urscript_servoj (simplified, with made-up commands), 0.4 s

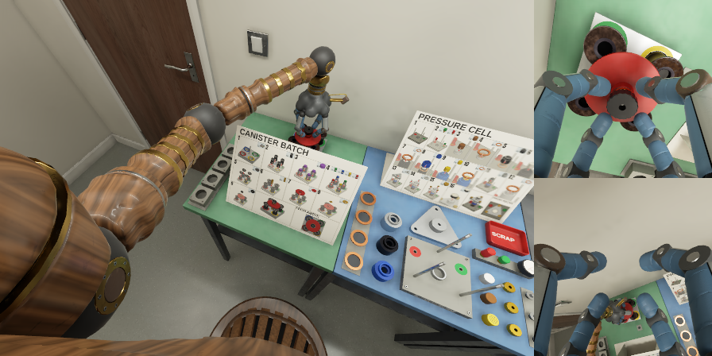R joints 52 116 -48 93 82 -95 -144, 744 -254 1682, 77 0 -64, -63 -19 -75, 60, tips 0 -40 179, 39 0 178, 0 40 179, -39 0 179. L joints 16 67 -67 64 59 -98 101, 832 78 972, -1 0 -100, -50 -87 1, 48, tips 0 34 179, 34 0 178, 0 -34 178, -34 0 179. Torso joints 407. Base. Camera 107 21 1641, 54 18 -82, 31 -95 0
right: servoj([0.9024, 2.0288, -0.8293, 1.6258, 1.4311, -1.6606, -2.5123])
right: rq_move(177)
right: set_thumb([0.000, -0.040, 0.179])
right: set_index([0.039, 0.000, 0.178])
right: set_middle([0.000, 0.040, 0.179])
right: set_ring([-0.039, 0.000, 0.179])
left: servoj([0.2828, 1.1631, -1.1774, 1.1120, 1.0316, -1.7096, 1.7583])
left: rq_move(192)
left: set_thumb([0.000, 0.034, 0.179])
left: set_index([0.034, 0.000, 0.178])
left: set_middle([0.000, -0.034, 0.178])
left: set_ring([-0.034, 0.000, 0.179])
set_torso([0.407])
set_base([0.000, 0.000, 0.0000])

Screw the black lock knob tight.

right: set_ring([-0.039, 0.000, 0.178])
left: servoj([0.2586, 1.1114, -1.0736, 1.1200, 0.9291, -1.7566, 2.5134])
left: rq_move(209)
left: set_thumb([0.000, 0.025, 0.179])
left: set_index([0.026, 0.000, 0.178])
left: set_middle([0.000, -0.026, 0.178])
left: set_ring([-0.024, 0.000, 0.178])
set_base([0.000, 0.000, 0.0001])
